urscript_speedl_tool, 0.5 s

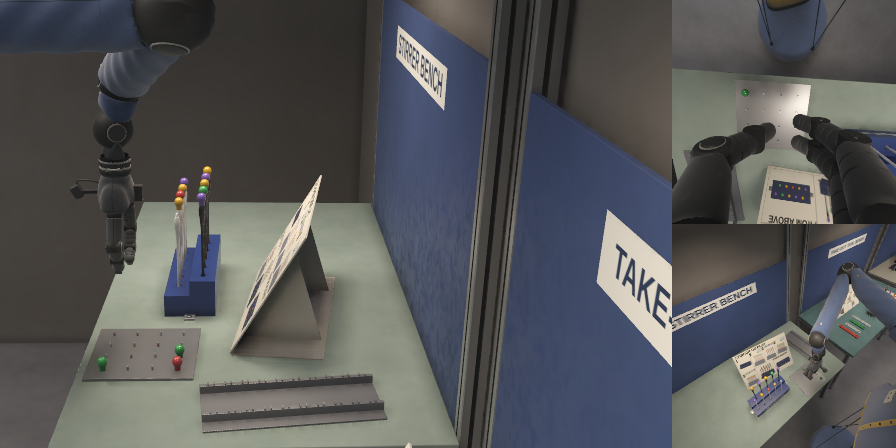R -406 668 1596, 0 100 0, -9 0 100, 21, tips 0 -22 177, 15 21 178, -15 21 178. Base. Camera 866, 1 34 94, 100 -3 0

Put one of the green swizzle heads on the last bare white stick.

speedl(in_tool([0.045, -0.184, 0.188, 0.00, 0.00, 0.00]), a=5)
rq_move(220)
set_thumb([0.000, 0.000, 0.000])
set_index([0.000, 0.000, 0.000])
set_middle([0.000, 0.000, 0.000])
set_base([0.000, 0.000, 0.000])
